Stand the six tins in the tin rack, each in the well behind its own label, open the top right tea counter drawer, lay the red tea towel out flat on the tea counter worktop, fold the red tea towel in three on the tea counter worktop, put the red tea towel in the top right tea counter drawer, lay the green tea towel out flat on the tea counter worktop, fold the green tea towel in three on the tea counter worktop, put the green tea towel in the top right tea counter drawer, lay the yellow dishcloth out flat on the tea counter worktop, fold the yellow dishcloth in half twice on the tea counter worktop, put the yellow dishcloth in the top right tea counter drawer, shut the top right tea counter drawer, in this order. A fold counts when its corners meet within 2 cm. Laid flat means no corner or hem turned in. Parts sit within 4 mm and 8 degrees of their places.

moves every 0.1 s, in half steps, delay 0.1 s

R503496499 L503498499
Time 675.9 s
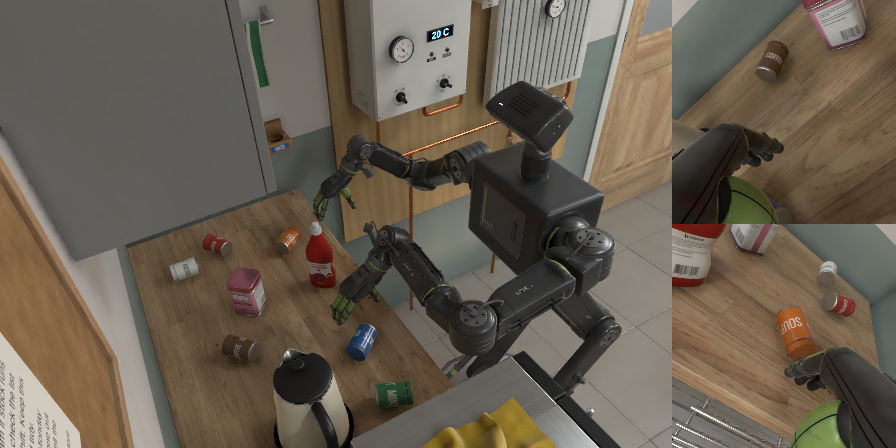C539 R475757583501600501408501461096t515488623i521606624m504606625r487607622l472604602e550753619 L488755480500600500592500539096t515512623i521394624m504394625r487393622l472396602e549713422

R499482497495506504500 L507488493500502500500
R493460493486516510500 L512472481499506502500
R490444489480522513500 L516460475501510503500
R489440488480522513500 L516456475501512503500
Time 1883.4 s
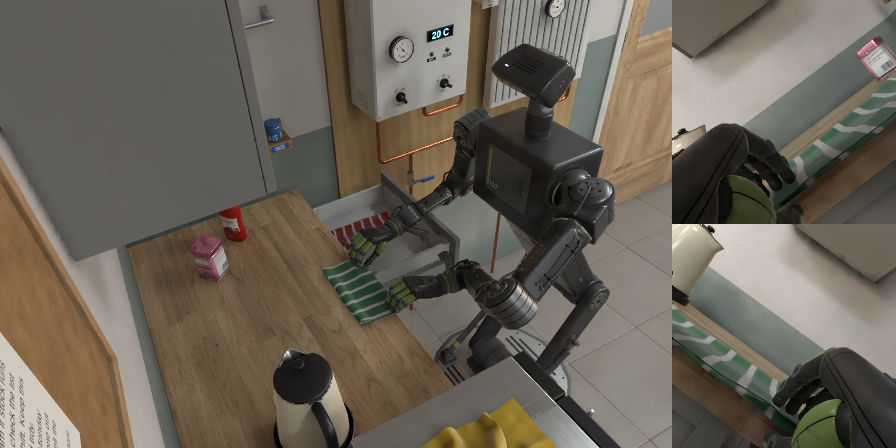C539 R493775540443568454446427458019t515532624i521565625m504566625r488563622l472565610e581766629 L513773497429568482566573517017t515467623i521435625m504434625r488437622l473435609e575722444

R499492497509500489500t500501501i500496501m500496501 L498492499504500486500i500504500m500504500e505488489
R499492497509500489500t500501501i500496500m500496500r500498500l500498500 L498492499504500486500i500503499m500501499r500505500l500505500e502484489
R499492497510500487500t499499501m500495500 L498492499504500486500t501488496i500508497m500505498r500506500l500505500e501482491
R499490497510500487500t499502501i500496500m500494500r500497500l500497500 L499492497505500484500t503478492i499513496m500507498e500478493
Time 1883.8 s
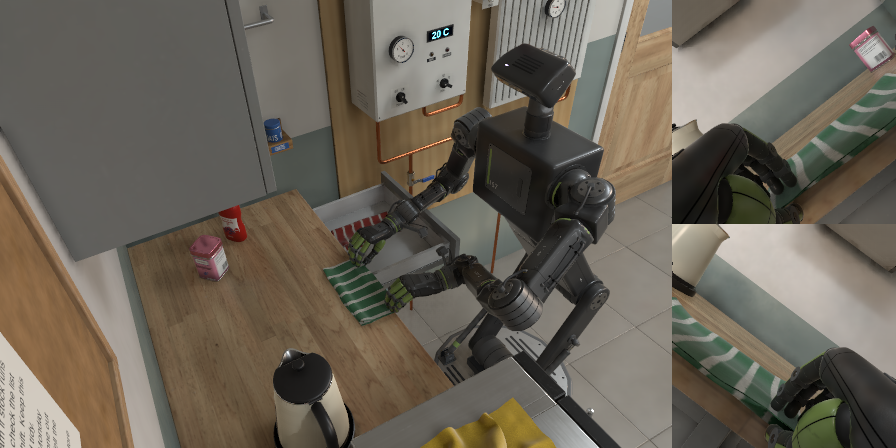C539 R492774539449575459441434453013t515534624i521561626m504563626r488561622l473562610e573764632 L513772497436575484573566519014t515467624i521439625m504437625r488441622l473439609e576719441

R499490497510500487500t500509497i499494498m500497498r500495500l500496500 L498490499505500484500t503475489i499514495m500507498
R501492498509500489500t502520492i499488496m500494497r500494500l500495500 L501492498504500486500t503481491l500501500
R503492499508500491500t503527488i499484494m500492496r500495500l500495499 L503496499503500488500t502483492i499514495m500505498r500501500l500501500
R501492498506500494500 L503496499501500491500t503483492l500501500
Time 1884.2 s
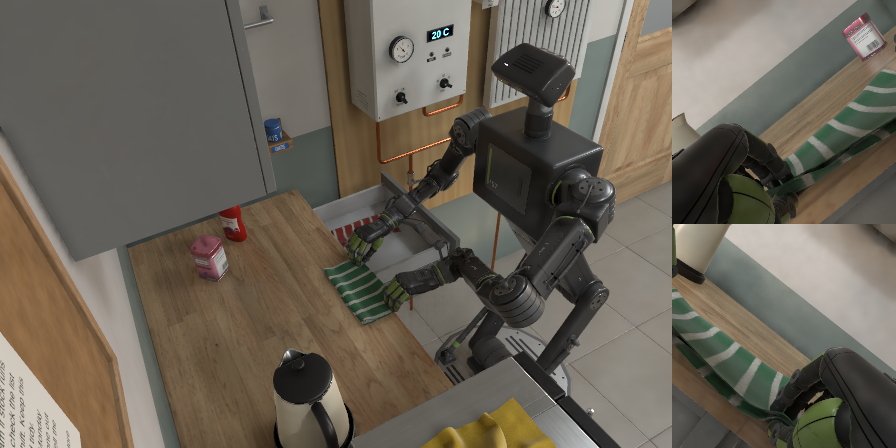C539 R492772539456582464435443449003t516541623i521556625m504559624r487556622l473557610e566762633 L512771497445582486579557521001t515457621i521441625m504441624r488444622l473442609e576715440

R501494498504500493500 L501494498501500494500t503482492i500515495m501506498r500501500l500502500
R501494498503500495500m501494498 L501494498501500494500r500501500
Rt502523489m501494498r500498499 Li499515495r500501500
Ri499485494 Lt502481491i498516494m500507497r500502500l500501500
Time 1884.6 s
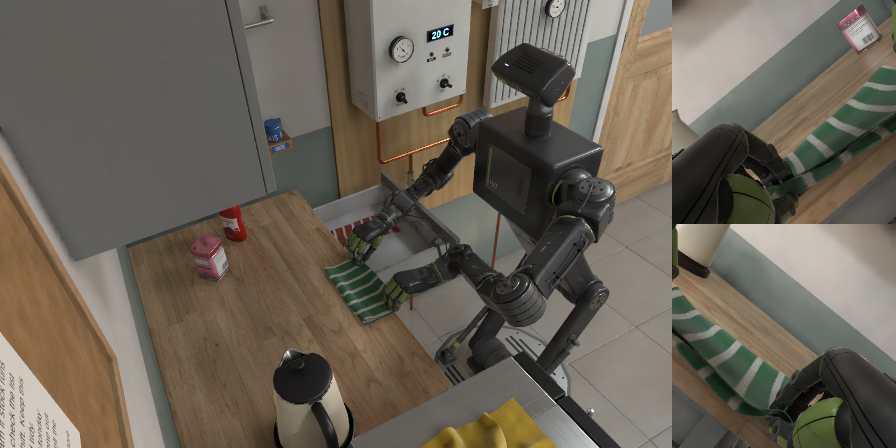C539 R492771539459585467433447447001t516541623i521556625m504557624r487554622l473555609e563761633 L512770497449585487582553521000t516457622i522441625m504441625r488445622l472444609e576713439

Rm500494498l500499500
Ll500501500
Rt502524489r500499500
Ri499484494
Rm501493497
Rr500499500l499499500
hold
Rt502525488r500499500
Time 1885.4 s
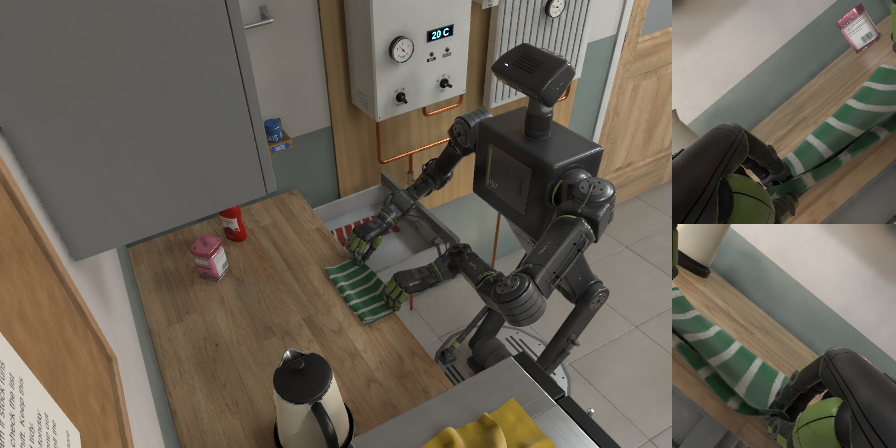C539 R492771539459585467433447447000t516541623i522556626m504557625r487552622l472553609e563761633 L512770497449585487582553521000t515457622i520441625m504442624r488447622l472445609e576713439

Re485492509
Re468478520
Re461470525
R500498500e459466524
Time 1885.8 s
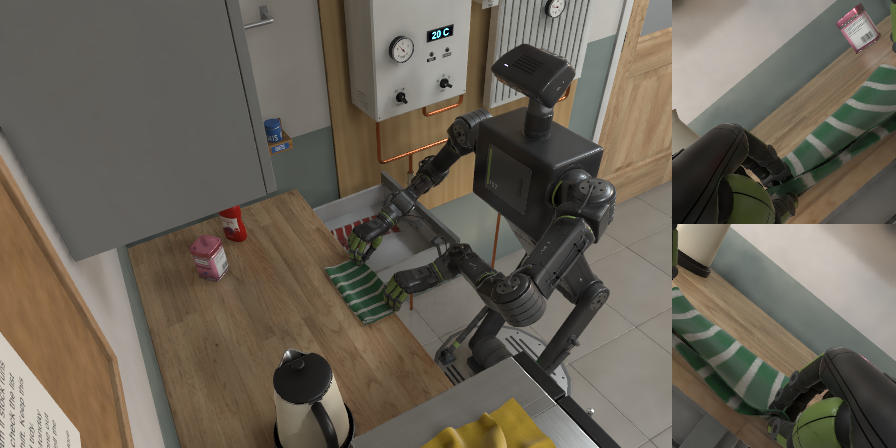C539 R492771539459585467433447447000t516541623i522556626m504557625r487551622l472553609e558758637 L512770497449585487582553521000t515457622i520441625m504442624r488447622l472445609e576713439

Re467470519
hold
hold
hold
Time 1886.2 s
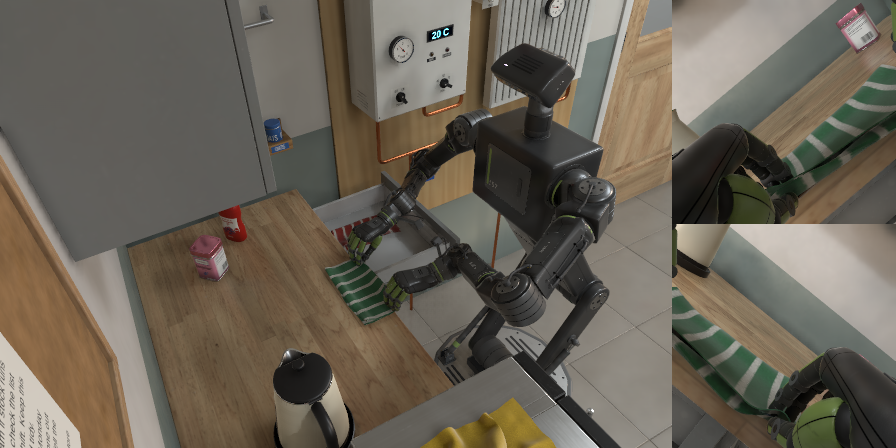C539 R492771539459585467433447447000t517541623i522556626m504557625r487551622l472553609e553754639 L512770497449585487582553521000t515457622i520441625m504442624r488447622l472445609e576713439

R500488493501506498500 L497486493500500504500
R496476488503512495500 L490474489496502510500
R493470484506514494500i498483493 L485468486495504511500e503480492
R493470484505514496500 L487470487495504511500t503480491e501480494
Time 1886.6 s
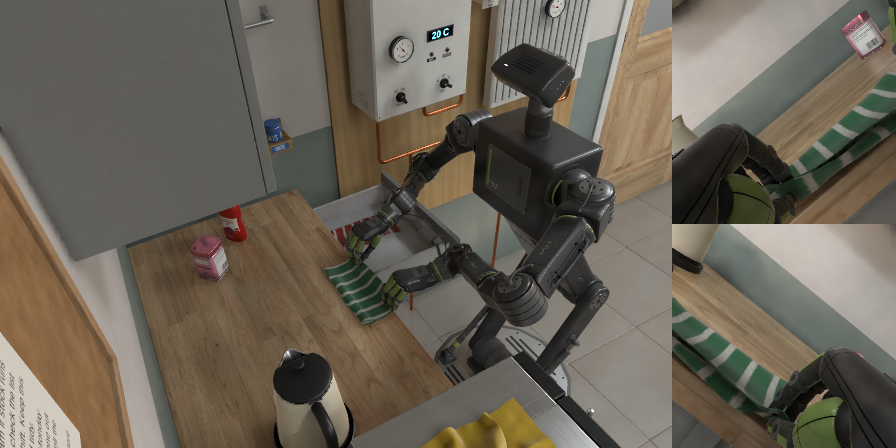C539 R491768537459587472428450451000t516541623i521556626m504556624r487551622l472553609e551756634 L510766495444582486580557519000t515457622i520442625m504442624r488447622l472445609e576711438

R494470487505514496500 L487470487495502511500e501482494
R495470490505514496500 L486470489495502511500i500516494
R495472492505514496500 L485474490495502511500
R495474492505514496500 L482476491496504510500i499517494m501508498r500501500l500501500
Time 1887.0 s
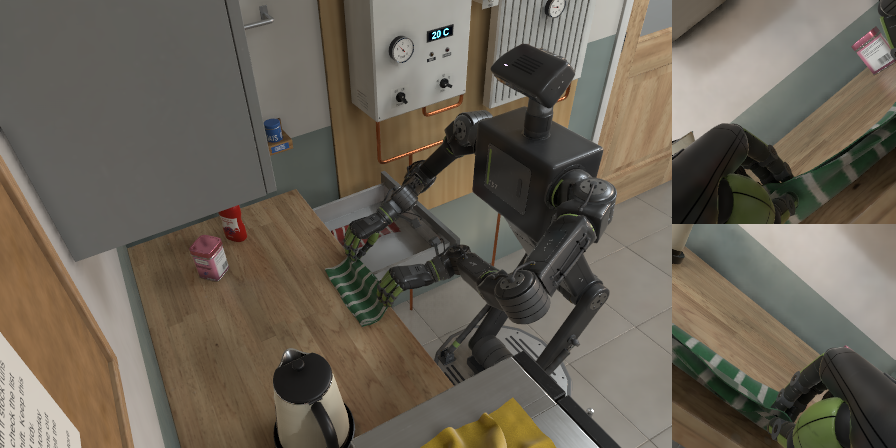C539 R489762535459589479422454457000t516541623i520557626m504556624r487551622l472553609e546759624 L506760492438577484575564515000t516457622i522441626m504442625r488447622l472445609e577708437

R493476493504514498500 L480476490497504508500m501508497
R492478495503514499500 L480476490499506506500m500508497
R493478496501514498500 L481478493500506504500t503479490i499517493r500501500l500501500
R495478497500516500500 L480480494498506503500m500508497e499480497
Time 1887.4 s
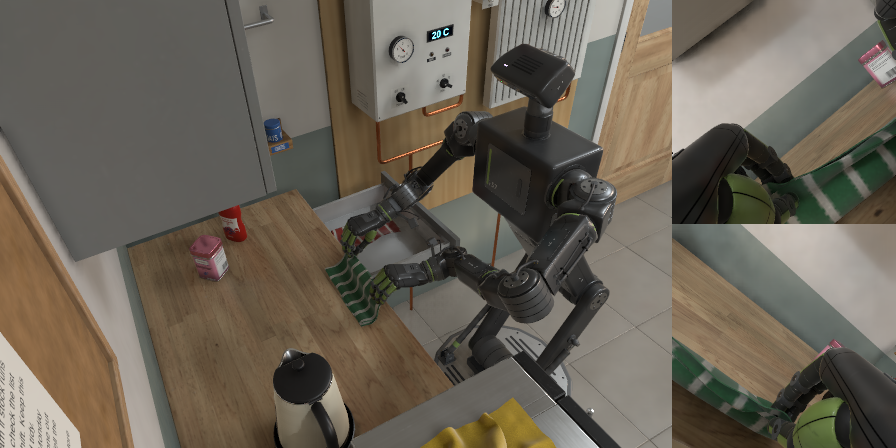C539 R487758534459590485417456465000t516541623i520557626m504556624r487551622l472553609e543761616 L501755491434574486573568512000t515457622i520442626m504442625r488448622l472446609e578705435

R494478499502516501500 L477480495498506503500
R493480500502516501500 L476480497499506502500
R492480502502516501500 L473480497499506502500t503478490
R492480502500514500500e483494471 L472480499499506502500
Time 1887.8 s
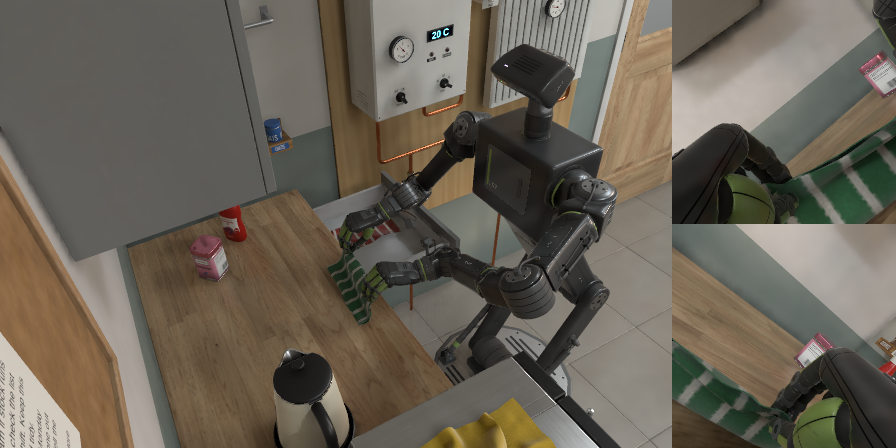C539 R485754534457590490414456474000t515542623i520557626m504556624r487551622l472553609e541762610 L496752490432572488572569508000t515457622i519442626m504443625r488449622l472447609e578702435

R492480502500514500500e484492473 L473480502501508503500i501518493
R492480505502516501500 L471482501500508504500
R492482505503516499500 L470484503498506503500
R492482505502516501500 L469484504499506502500m501509496r500501500l500501500e490490508
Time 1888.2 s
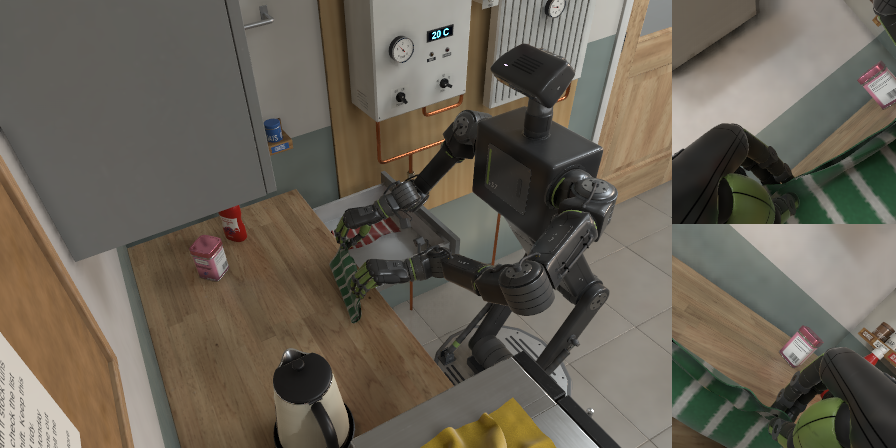C539 R483750535456590496411456484000t515542623i520557626m504556624r487551622l472553609e538761602 L489748490430571491571570503000t516457623i521442626m504443626r488449622l472447609e577700436

R490482508500516500500 L468484506501506503500e489490510
R490484508500514500500e488494478 L466486505501506503500e488490511
R490484508502514501500 L466488505498506503500
R494488510503514499500 L470492507499506502500
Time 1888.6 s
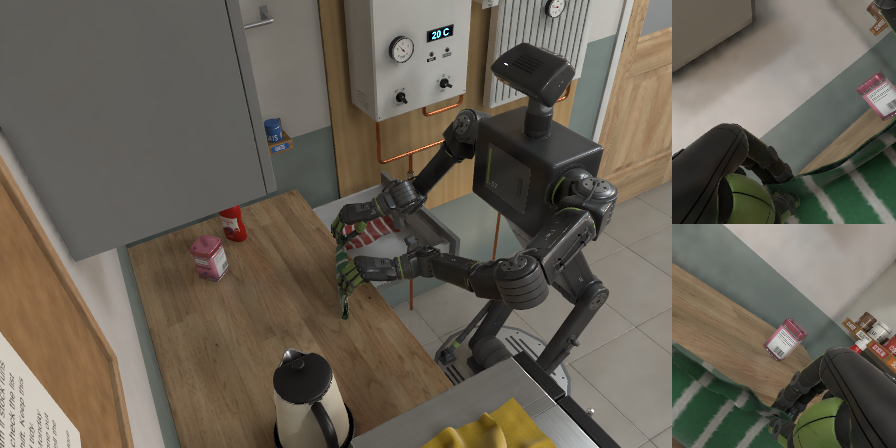C539 R480747537456590502410456494000t515542623i520557626m504556624r487551622l472553609e535760597 L481746491429570494570571500000t516457623i521442626m505443626r488450622l472448609e574698438

R496488507500510500500 L481488504499504502500
hold
hold
hold
